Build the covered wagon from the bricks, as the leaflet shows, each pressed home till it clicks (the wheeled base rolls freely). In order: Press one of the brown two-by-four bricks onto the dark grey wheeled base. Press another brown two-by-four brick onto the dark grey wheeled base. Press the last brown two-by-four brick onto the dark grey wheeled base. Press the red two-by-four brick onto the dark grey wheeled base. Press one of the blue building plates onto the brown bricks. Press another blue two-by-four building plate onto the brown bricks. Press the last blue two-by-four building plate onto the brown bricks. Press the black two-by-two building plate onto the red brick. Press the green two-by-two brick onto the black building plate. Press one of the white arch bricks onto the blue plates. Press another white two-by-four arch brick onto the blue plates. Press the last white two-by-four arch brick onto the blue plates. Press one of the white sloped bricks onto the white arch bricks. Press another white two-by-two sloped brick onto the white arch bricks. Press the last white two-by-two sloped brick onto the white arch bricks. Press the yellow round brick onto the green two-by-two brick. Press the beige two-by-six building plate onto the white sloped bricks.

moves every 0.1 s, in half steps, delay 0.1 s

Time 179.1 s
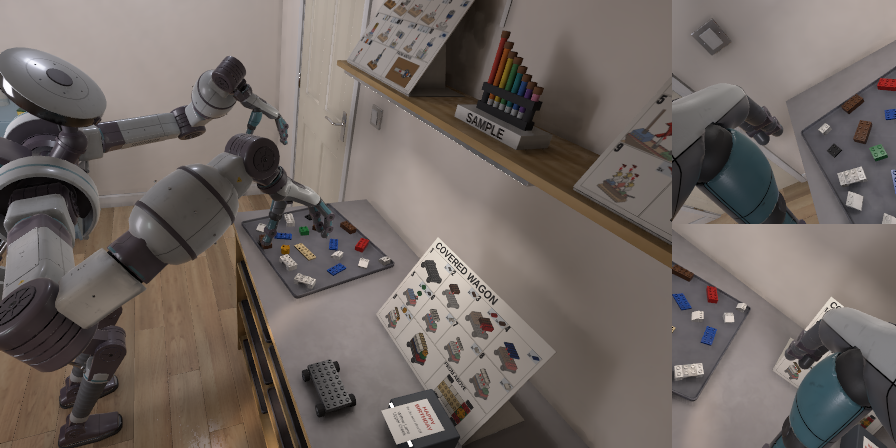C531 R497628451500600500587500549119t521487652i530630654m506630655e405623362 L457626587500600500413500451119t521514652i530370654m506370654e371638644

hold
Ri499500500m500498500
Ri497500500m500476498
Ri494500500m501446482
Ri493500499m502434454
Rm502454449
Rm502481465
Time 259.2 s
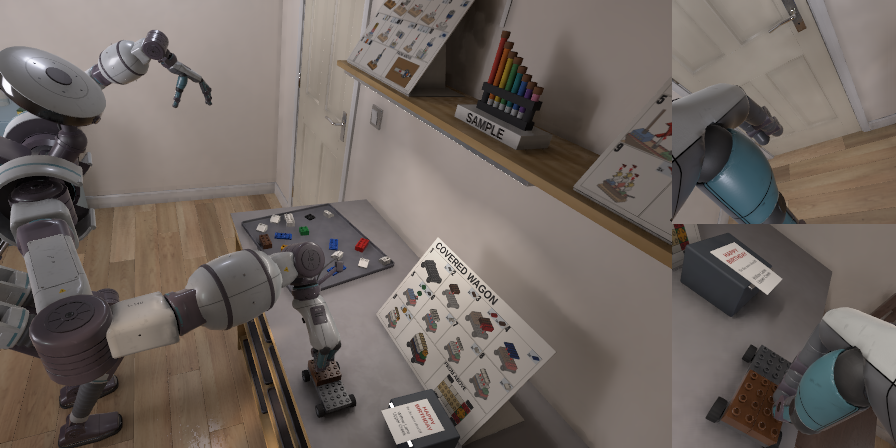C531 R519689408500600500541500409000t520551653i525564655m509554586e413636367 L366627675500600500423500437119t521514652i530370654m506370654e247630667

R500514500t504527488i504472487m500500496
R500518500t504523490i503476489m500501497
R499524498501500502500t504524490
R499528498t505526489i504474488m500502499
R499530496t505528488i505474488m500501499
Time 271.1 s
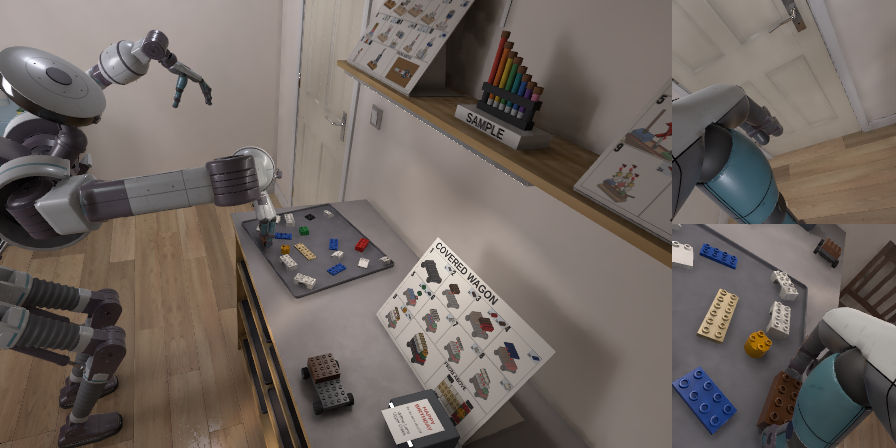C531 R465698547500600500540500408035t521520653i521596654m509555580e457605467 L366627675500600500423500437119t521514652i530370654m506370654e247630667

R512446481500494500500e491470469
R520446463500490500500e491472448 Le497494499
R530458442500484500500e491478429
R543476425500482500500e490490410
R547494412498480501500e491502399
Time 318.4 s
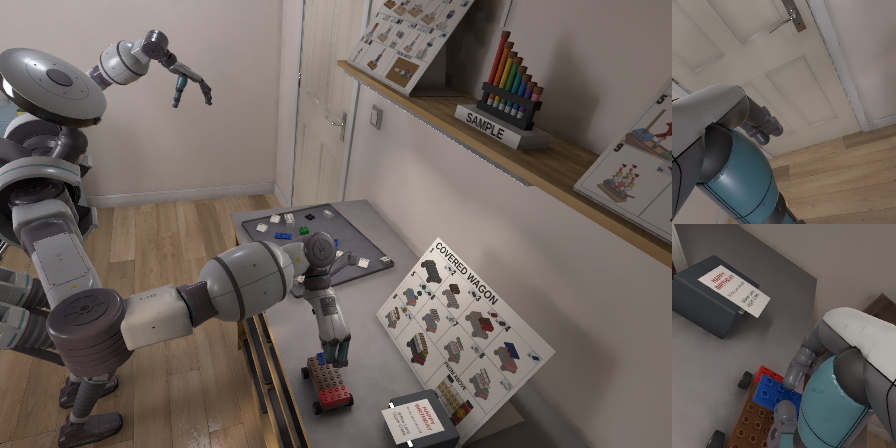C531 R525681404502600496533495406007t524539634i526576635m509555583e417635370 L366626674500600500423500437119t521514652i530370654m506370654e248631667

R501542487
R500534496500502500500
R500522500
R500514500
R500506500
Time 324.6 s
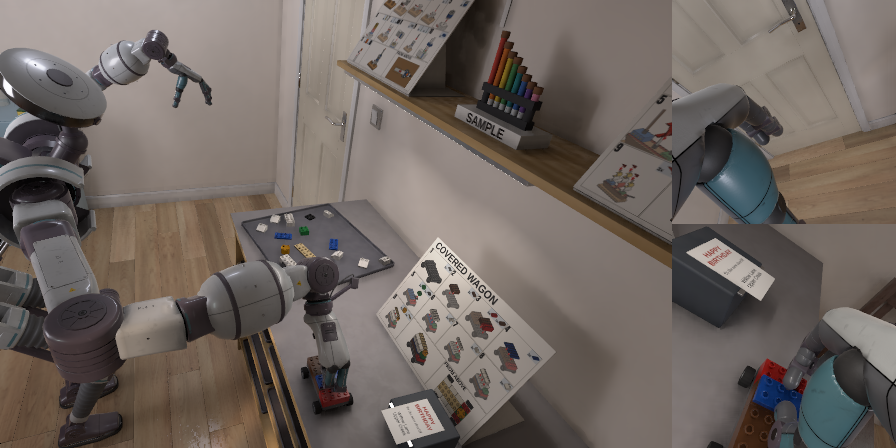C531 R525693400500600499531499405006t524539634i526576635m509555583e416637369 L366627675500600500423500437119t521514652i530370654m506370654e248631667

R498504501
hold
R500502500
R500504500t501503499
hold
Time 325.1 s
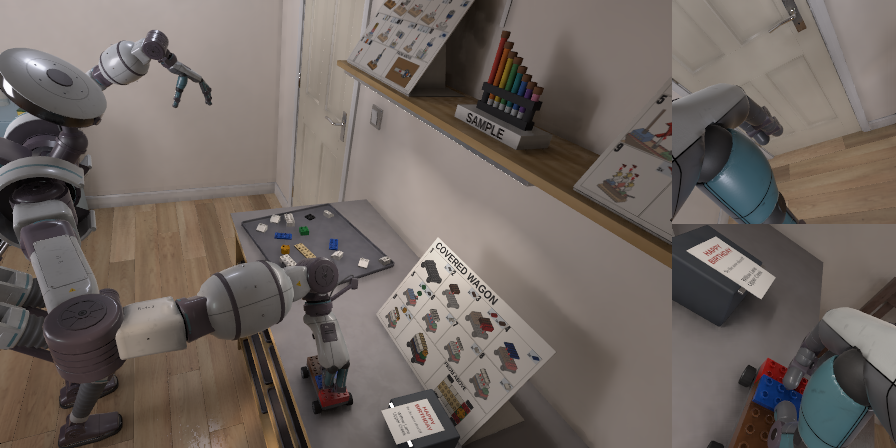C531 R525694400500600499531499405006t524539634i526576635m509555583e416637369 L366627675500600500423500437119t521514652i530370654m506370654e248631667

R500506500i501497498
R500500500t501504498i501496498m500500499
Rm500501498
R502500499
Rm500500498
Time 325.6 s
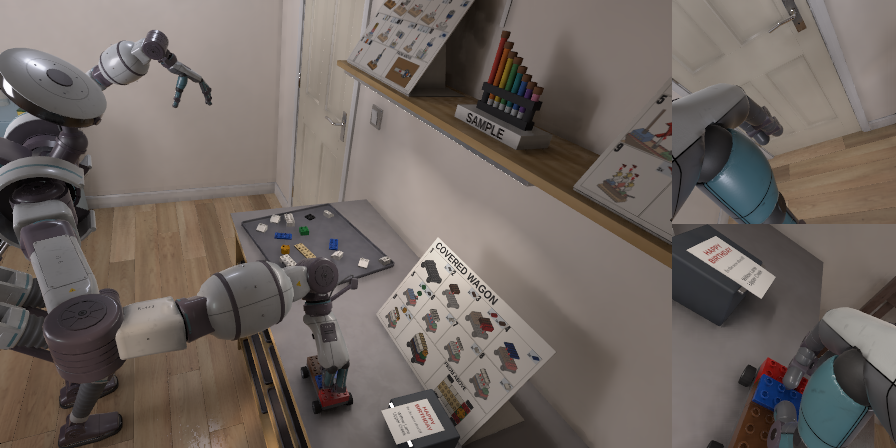C531 R525694400500600499531499405007t524539634i527576635m509555582e416637369 L366627675500600500423500437119t521514652i530370654m506370654e248631667

hold
hold
Rt500503499i500497499
R500502500m500500502
R500508500
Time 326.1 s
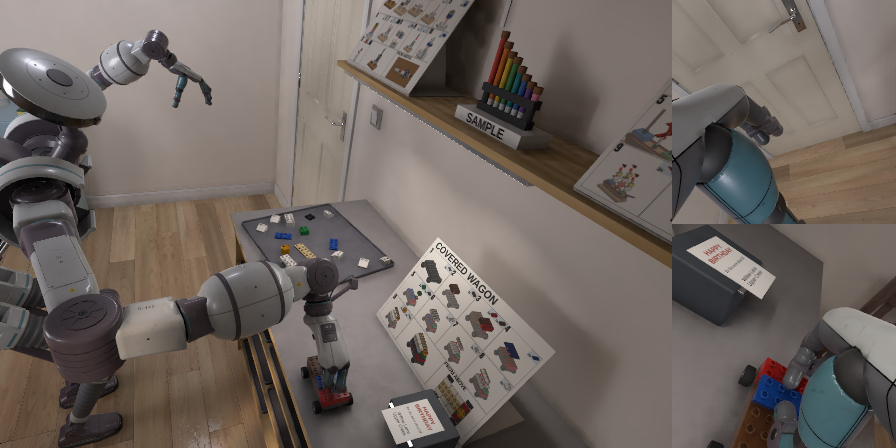C531 R525694400500600499531499405007t524539634i527576635m509555580e416637369 L366627675500600500423500437119t521514652i530370654m506370654e248631667

R500514500t501503499m500500502
R500518500t501504499
R500524500498502501500i501496499m500500499
R501526497t501505499i501495499m500500498
R501528497t501506498m500501497
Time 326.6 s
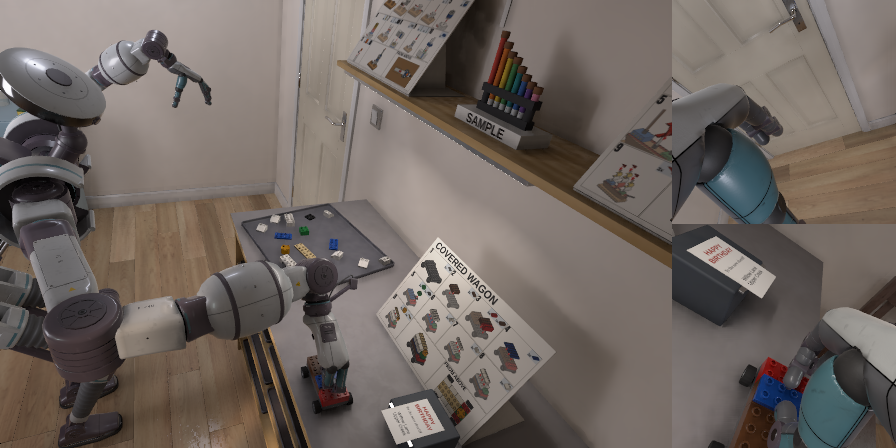C531 R525694400501600499530499405007t524539633i527577634m509555582e416637369 L366627675500600500423500437119t521514652i530370654m506370654e248631667

R501528497
R501530497
R501530497m500500499
R501532497
R501534497
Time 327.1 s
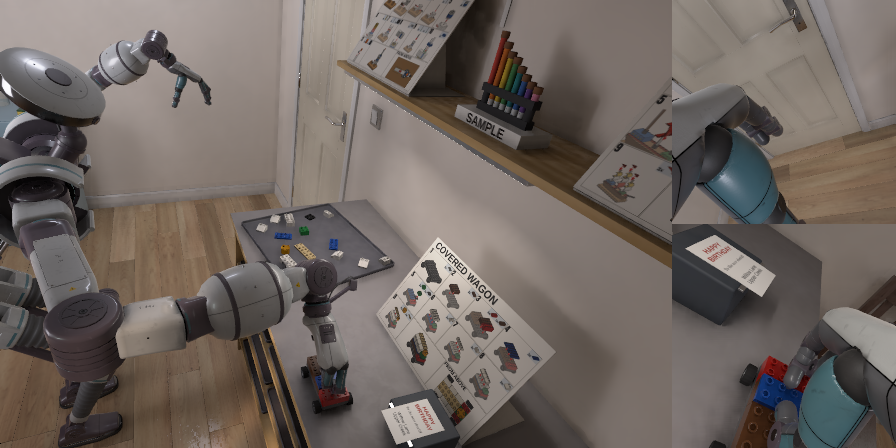C531 R525695400502600499530498405008t524539632i527577634m509556579e417638369 L366627675500600500423500437119t521514652i530370654m506370654e248631667

hold
R503536497
hold
hold
R501536497
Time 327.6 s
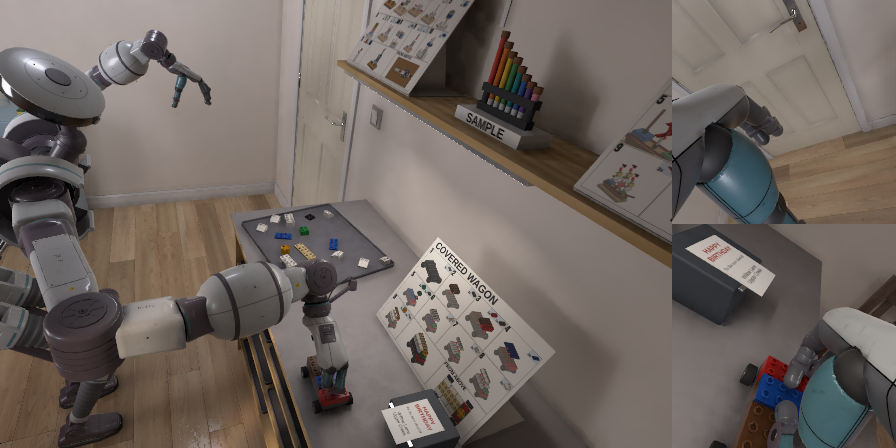C531 R525695400502600499530498405008t524539632i527577633m509556579e417638369 L365627675500600500423500437119t521514652i530370654m506370654e248631667

hold
hold
R503514497501500502500
R503518497
R503514497501498502500
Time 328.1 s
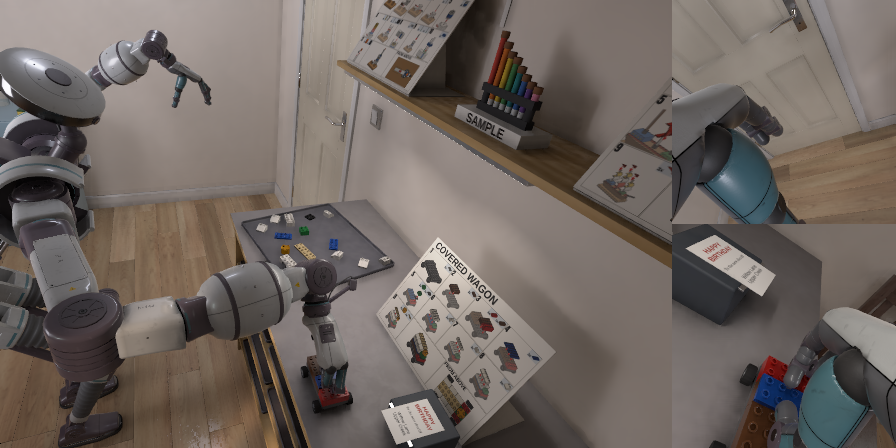C531 R525695400502600499530498405007t524539632i527577634m509556579e416638369 L366627675500600500423500437119t521514652i530370654m506370654e248631667

R499506498500498504500
R501502497
R502498499
hold
hold
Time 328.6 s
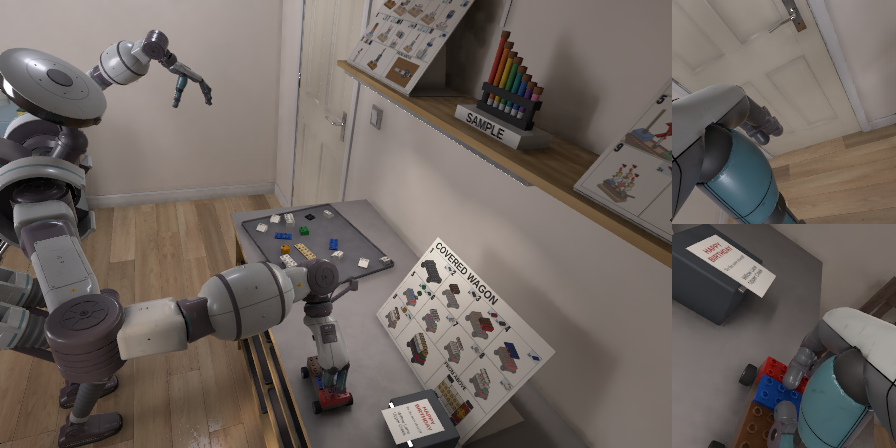C531 R525695400500600499530499405007t524539633i527576635m509556579e416638369 L366627675500600500423500437119t521514652i530370654m506370654e248631667

Rt500504499i500497499
Rt500503499i500498499m500500502
hold
Rt500501500i500499500m500500501
Rt500499500i501500500m500500499
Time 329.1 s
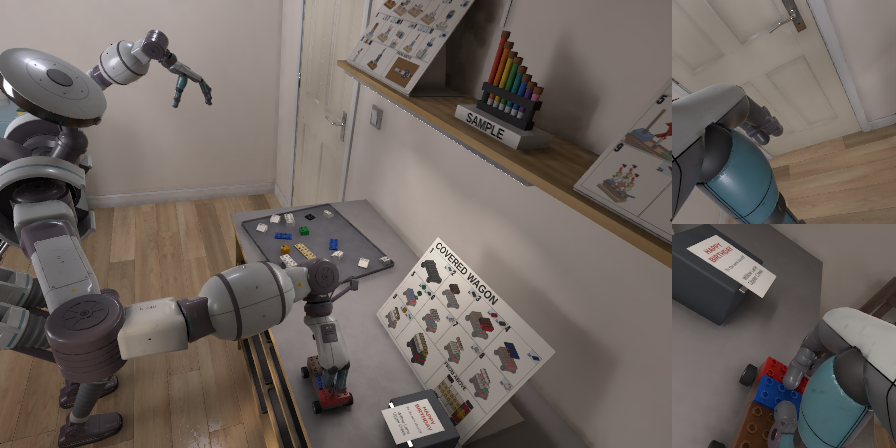C531 R525694400500600499530499405007t524539634i526576635m509556580e417638369 L366626675500600500423500437119t521514652i530370654m506370654e248631667

Ri500501500
Rt500498500
Rt500497500i499503500m500499502
Rt500497500i499505500m500499506
Rm500499506
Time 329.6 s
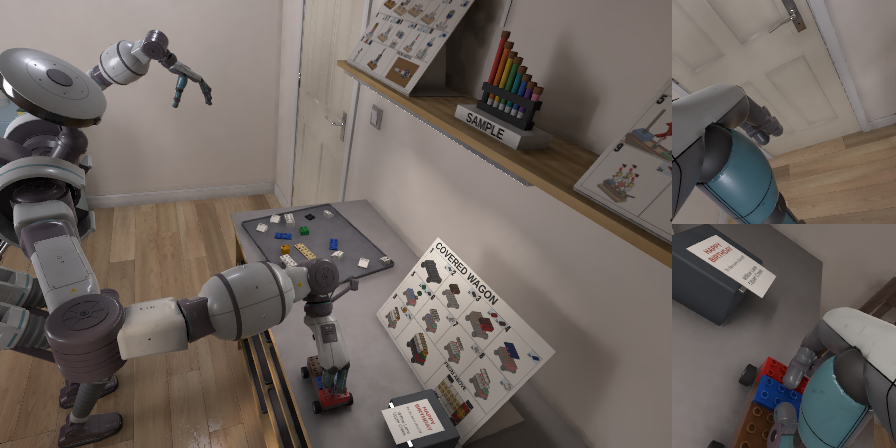C531 R525694400500600499530499405009t524537634i526578635m509555580e417638369 L366627675500600500423500437119t521514652i530370654m506370654e248631667

Ri500502500
hold
Rm500500501
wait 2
R500494500
R500488500
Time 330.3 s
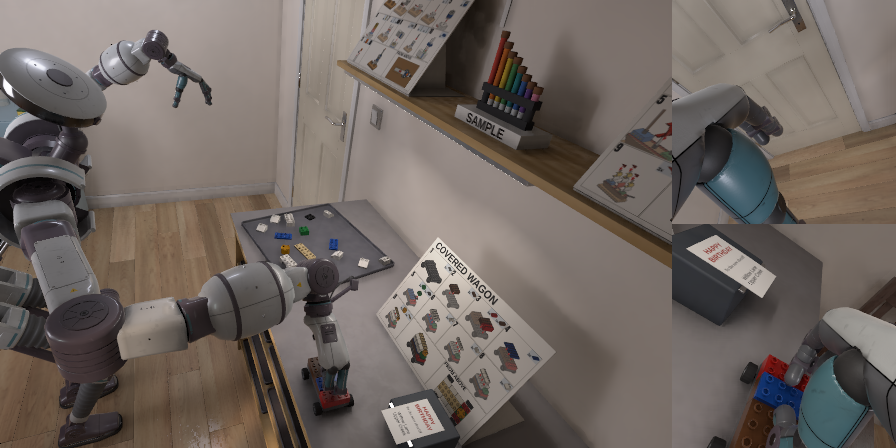C531 R525694400500600499530499405013t523535634i526581635m509554586e417638369 L366627675500600500423500437119t521514652i530370654m506370654e248631667

R500478500m500500502
R500468504m500500504
R498460518500498500500m500500505
R497458533500494500500m500500504
R497472555500490500500
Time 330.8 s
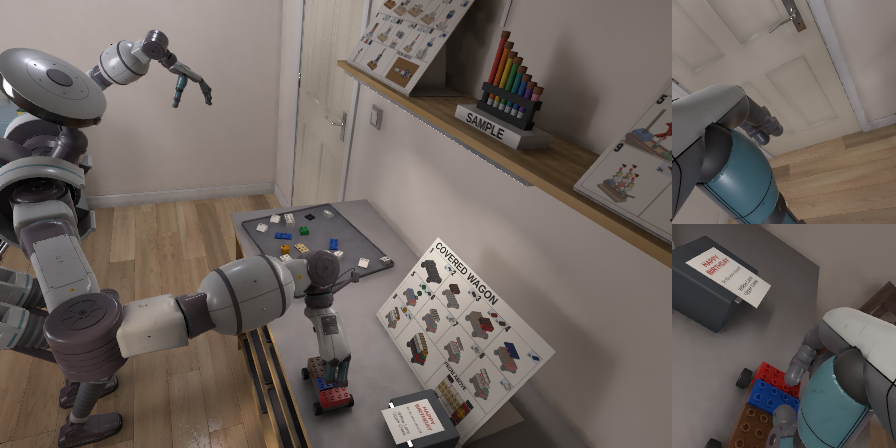C531 R525688401500600499531499405013t523535634i526581635m509554590e417637369 L366626674500600500423500437119t521514652i530370654m506370654e248631667

R496486576500488500500t501500499
R497496591500486500500m500500501
R497498601500482500500t501501500i500499500e531494527
R495502602501480502500t500502500i500498500m500500499e529492528
R494502600501480502500t500501500i500499500m500501500
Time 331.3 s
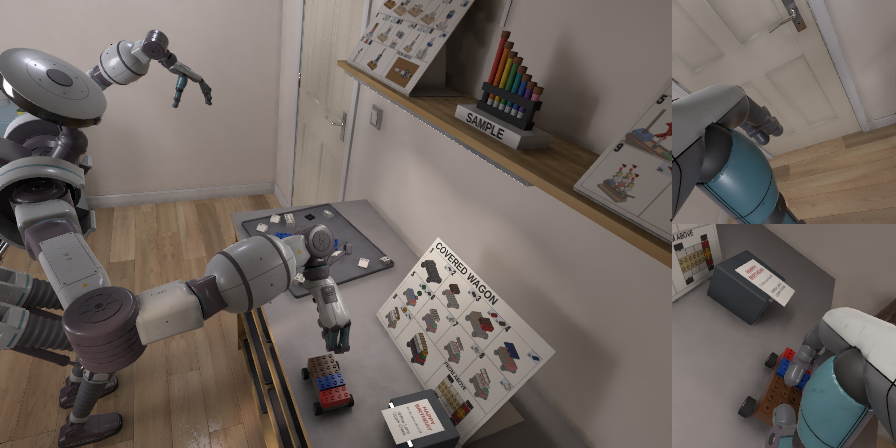C531 R524683425501600499544498410012t524535633i526581635m509554593e424636376 L366627675500600500423500437119t521514652i530370654m506370654e248631667

R494504598501478502500i500499500m500501500
R496502599502476499500t500502499i500497499m500500499
R497502601502474499500t500499500i500499500m500500501
R496504599501474502500t500501500i500498500m500499500e530496534
R496506599501474502500t500500501i500501501m500500501e531494538
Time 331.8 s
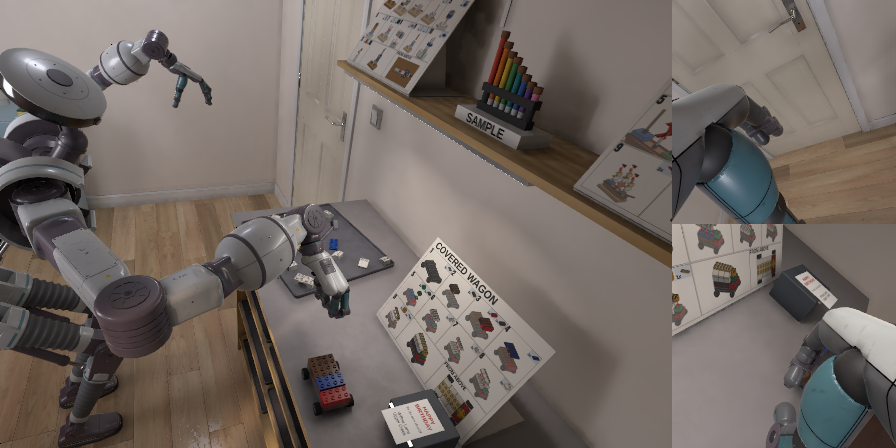C531 R523684449501600499561499420009t524537633i526578635m509555592e431636383 L366627675500600500423500437119t521514652i530370654m506370654e248631667

R497506597502474499500e532496540
R495508598502472499500i500501500e529500538
R499504601502472499500e530500542
R503502601502472499500e532498548
R504508599501472502500e534502551
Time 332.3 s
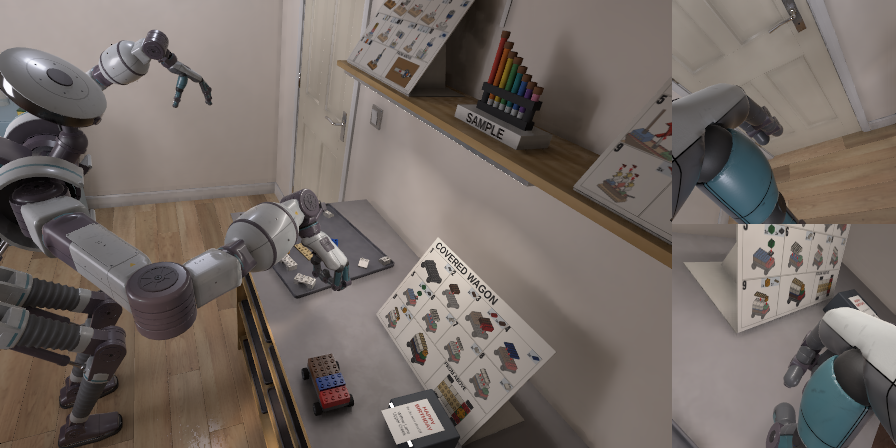C531 R522685476501600499579499438010t524537634i526579635m509555593e440635394 L366626675500600500423500437119t521514652i530370654m506370654e248631667

R505506600501474502500e532500552
R505508600502474499500e530500553
R505508600502474499500e528502554
R504510599502474499500e527504556
R507508600502474499500e527502561
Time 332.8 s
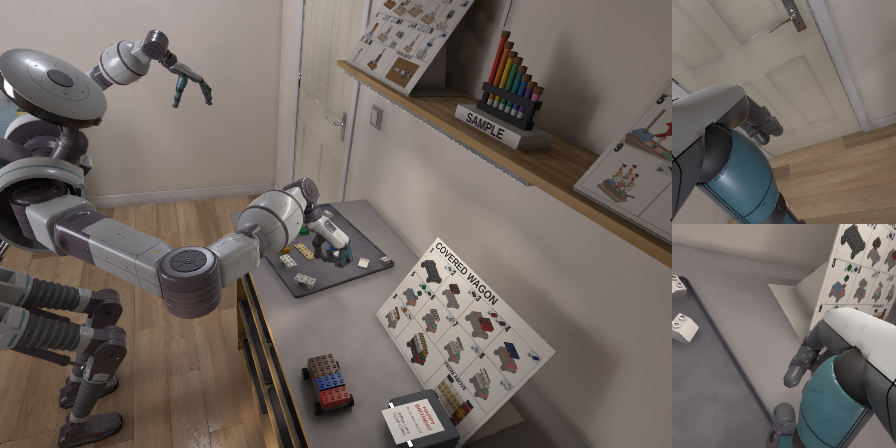C531 R523687503500600499591500459010t524537634i526579635m509555593e449635409 L366627675500600500423500437119t521514652i530370654m506370654e248631667

R509506599502476499500e525502563
R507506600502476499500e523502562
R506506598502478499500e522502566
R508506597502480499500e521504569
R508508597502482499500e520504572
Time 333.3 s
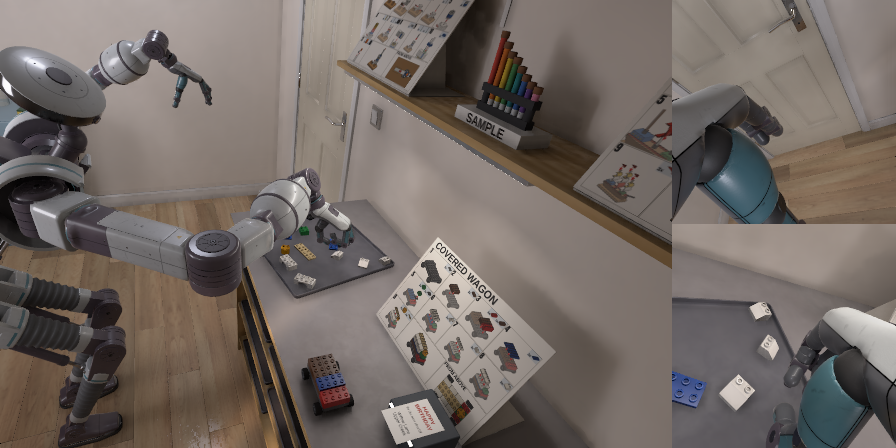C531 R525689530500600500598500481010t524537634i526579635m509555593e456635427 L366627675500600500423500437119t521514652i530370654m506370654e247630667

R508512591502484499500
R507518578501486497500
R505532554501490497500
R503544531502492499500
R502544512
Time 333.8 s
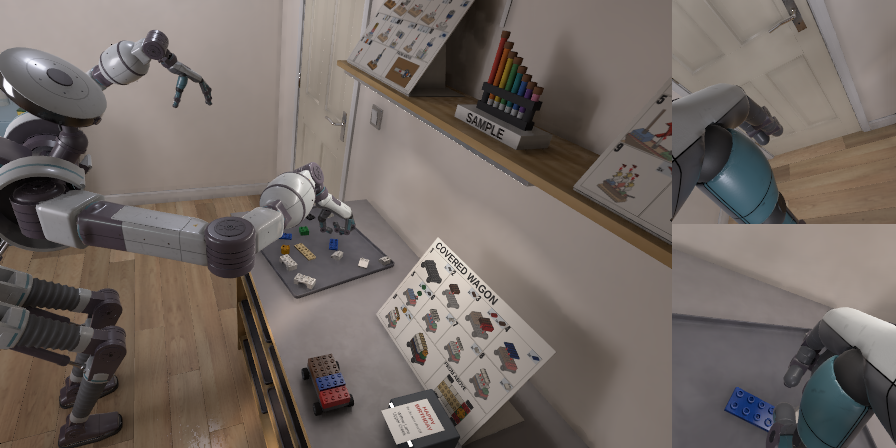C531 R527694552500600499600500495010t524537634i526579635m509555593e460638444 L366627675500600500423500437119t521514652i530370654m506370654e248631667

R501536504e501510502
R499526503
R499512503
hold
R500502500
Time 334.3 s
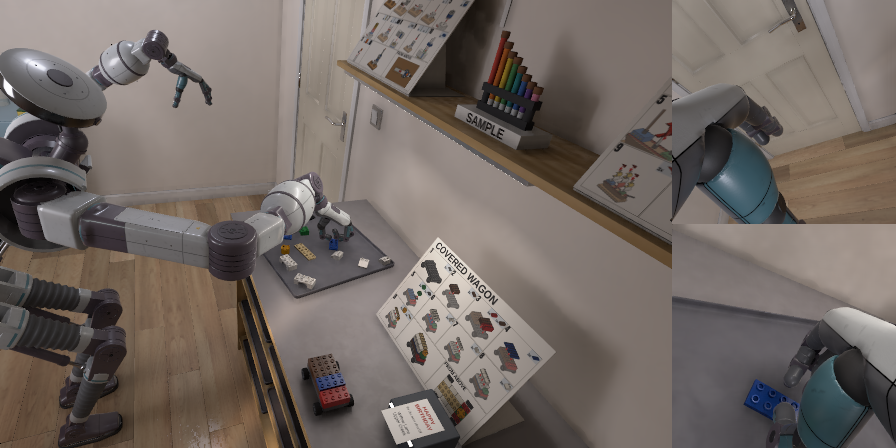C531 R527702554500600500600500497010t524537634i526579635m509555593e460641445 L366627675500600500423500437119t521514652i530370654m506370654e248631667

hold
hold
hold
hold
R500502500
R498506501
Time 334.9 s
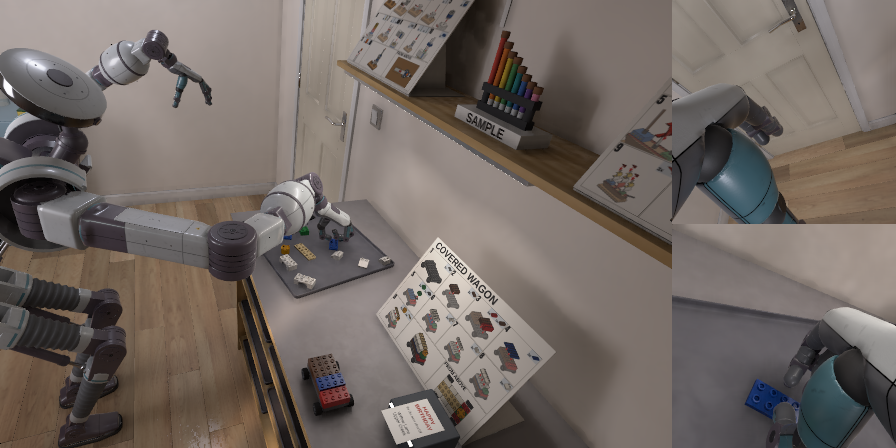C531 R527702554500600500600500497010t524537634i526579635m509555593e460641445 L366627675500600500423500437119t521514652i530370654m506370654e248631667

R498510501
R499510503
R499506503
R499504503
R500504500
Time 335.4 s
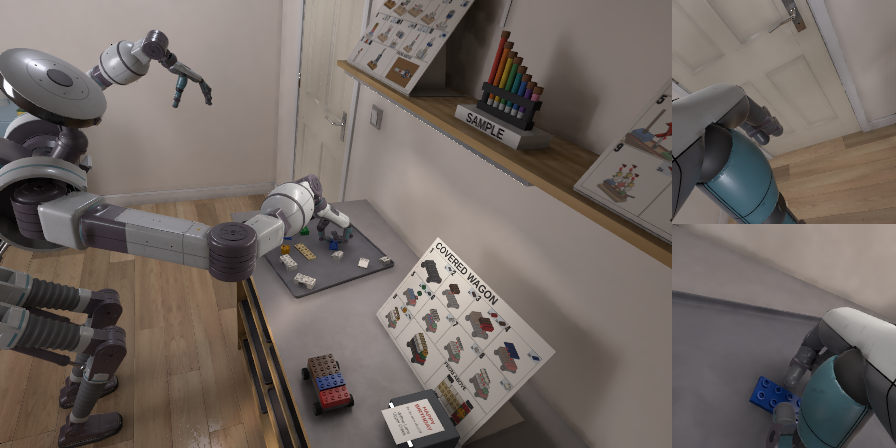C531 R527704554500600500600500497010t524537634i526579635m509555593e460642446 L366627675500600500423500437119t521514652i530370654m506370654e248631667

R500504500
R500504500
R501504502
R500504500
R500504500
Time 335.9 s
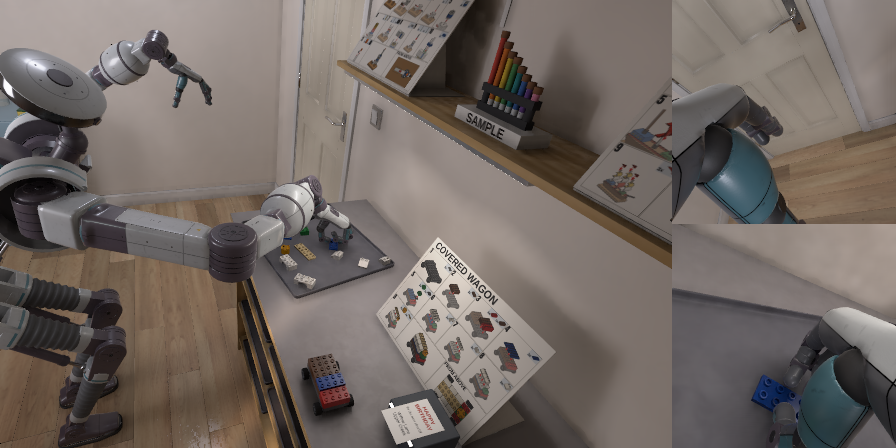C531 R527705554500600500600500497010t524537634i526579635m509555593e460643446 L366627675500600500423500437119t521514652i530370654m506370654e248631667

R500504500
R500504500
R500504500
hold
R500504500
hold
R500500500
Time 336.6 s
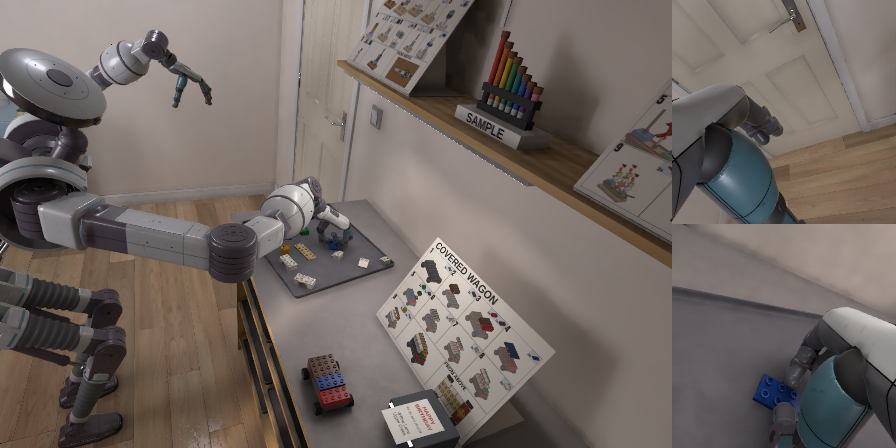C531 R527706554500600500600500497010t524537634i526579635m509555593e460643446 L366627675500600500423500437119t521514652i530370654m506370654e248631667

hold
Ri500501501
hold
Ri499501501
hold
R500502500499500498500
R497502499498500494500
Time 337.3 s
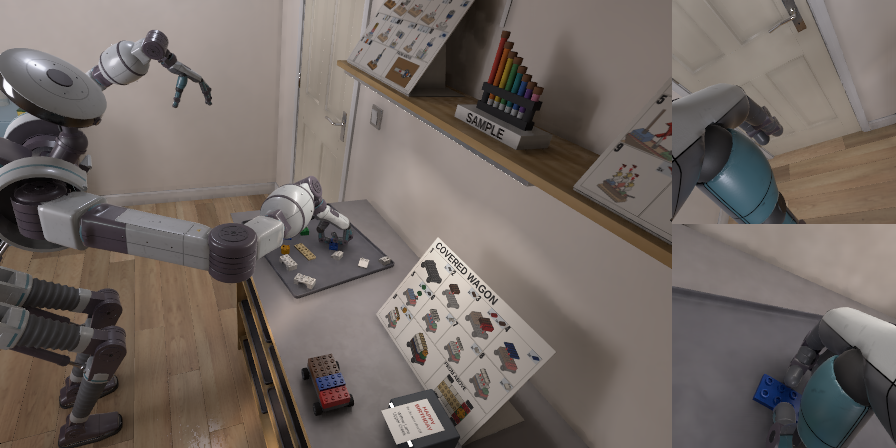C531 R527706554500600500600500497010t524537634i526579635m509555593e460643446 L366627675500600500423500437119t521514652i530370654m506370654e248631667

R497504499498500490500
hold
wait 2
Rt500501500i500498500
Rt500505500i501495500
Ri501495500
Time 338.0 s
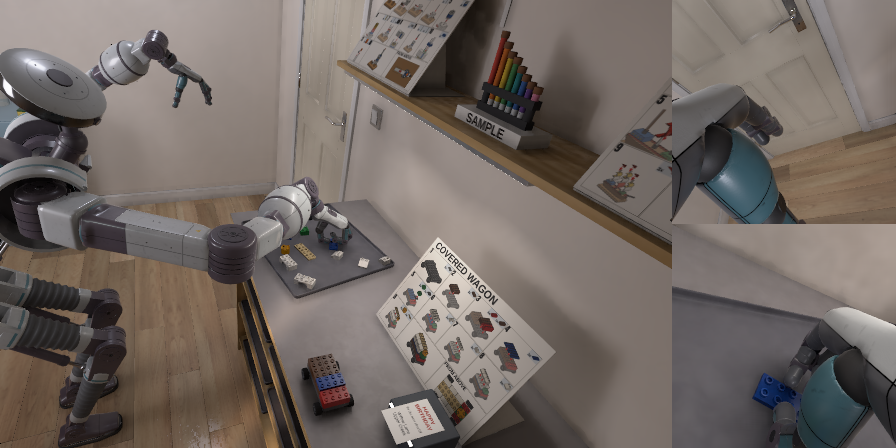C531 R527706554505600500600495497009t524538633i526579636m509555593e460644445 L366627675500600500423500437119t521514652i530370654m506370654e248631667

Ri501495500
Rt500500499i500498499
R500504500t500502498i501496498m500500497
R500502500t500504497i501495497m500499496
Rm500500496
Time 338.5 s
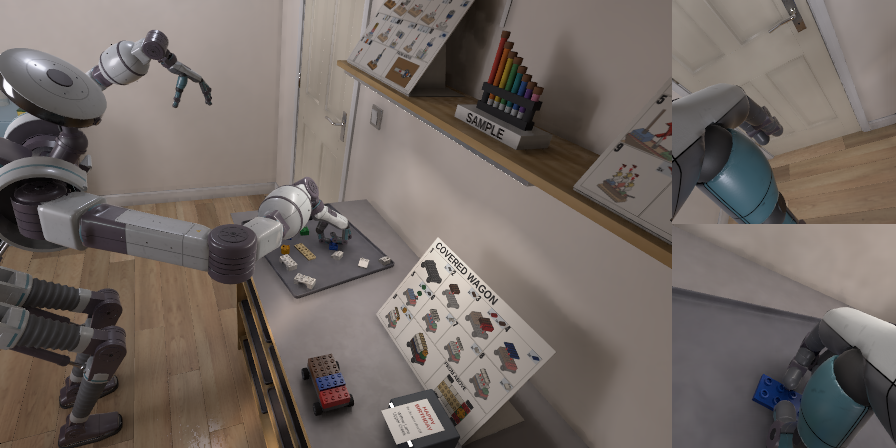C531 R527706554505600500600495497007t525539633i527576636m509555591e460644445 L366627675500600500423500437119t521514652i530370654m506370654e248631667

Rt500506498i501494498m500500496
Rm500500496
Rm500500496
R500500500t500504498i500496498m500500496
R500498500t500503499i500497499m500500496
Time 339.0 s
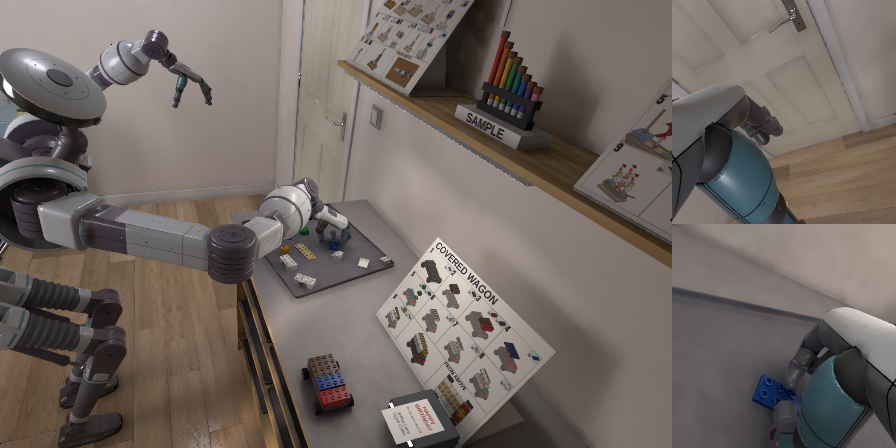C531 R527706554505600500600495497006t525539633i527576636m509554585e460644445 L366627675500600500423500437119t521514652i530370654m506370654e248631667

R500496500m500501498
R500494500
R500490500m500500501
R500490500
R500490500
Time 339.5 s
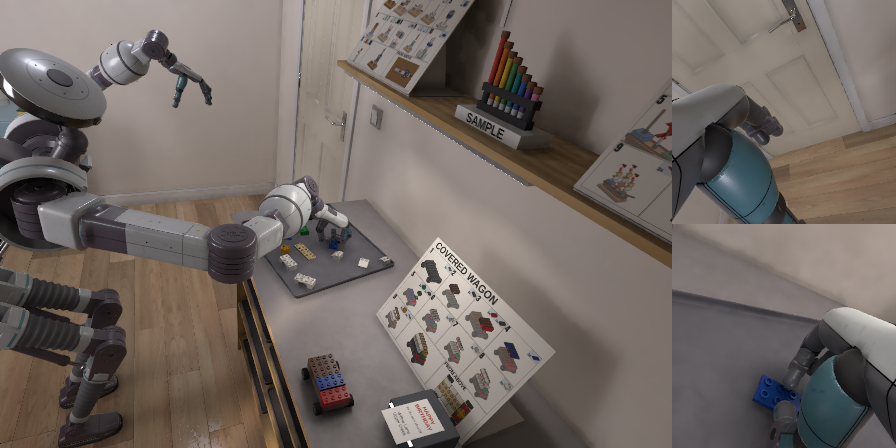C531 R527704554505600500600495497007t524539633i526576636m509555582e460643445 L366627675500600500423500437119t521514652i530370654m506370654e248631667

Ri501497498
hold
Rm500500499
Rt500504498i500496498
R498498501
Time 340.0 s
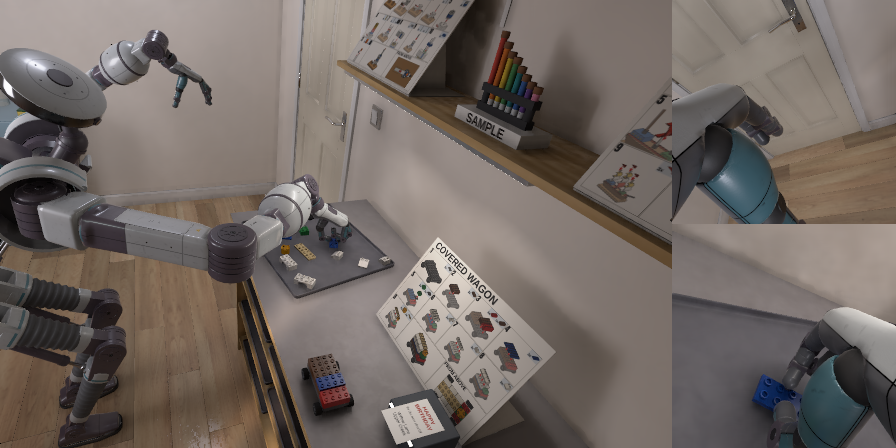C531 R527704554505600500600495497007t524539634i527576636m509555582e460643445 L366627675500600500423500437119t521514652i530370654m506370654e248631667

R498494501
R500488500m500501499
R499478498
R499466498
R500456494500502500500m500500499
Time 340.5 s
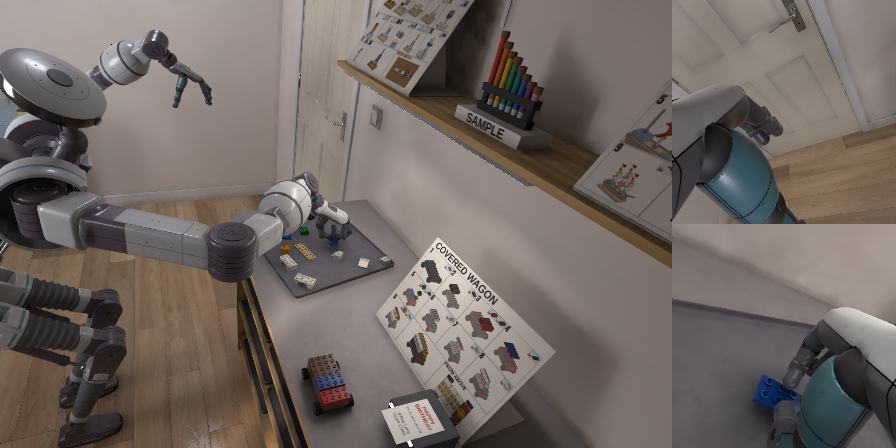C531 R526700554505600500600495497007t524539633i526576635m509556581e460642445 L366627675500600500423500437119t521514652i530370654m506370654e248631667

R500450487500504500500i501496498e499474492
R498448471500506500500m500500499e497470480
R497450452500510500500m500500499
R495468427500514500500t501505498m500500499
R494482408500518500500i501495498m500500499
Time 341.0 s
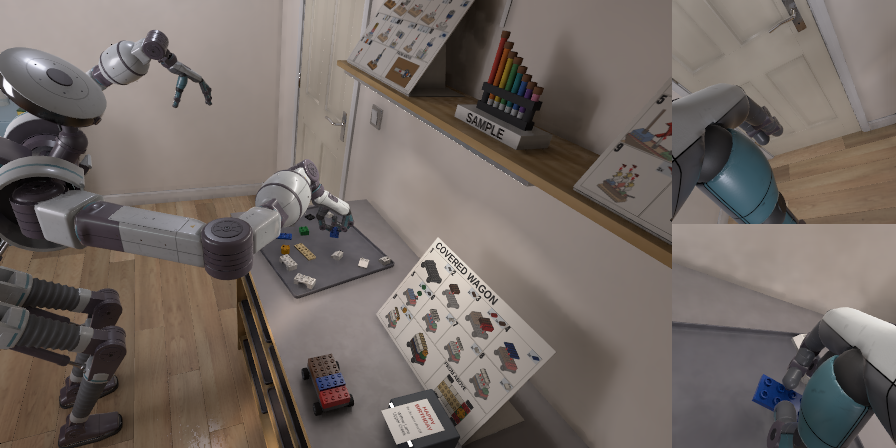C531 R526687546506600500599494491007t524539633i527576635m509556580e459636440 L366627675500600500423500437119t521514652i530370654m506370654e248631667

R495490400499520503500e483492430
R495492400499522503500t501506498i501494498e480488433
R496492401498524501500
R498490401498524501500i501494497
R498496396498526501500
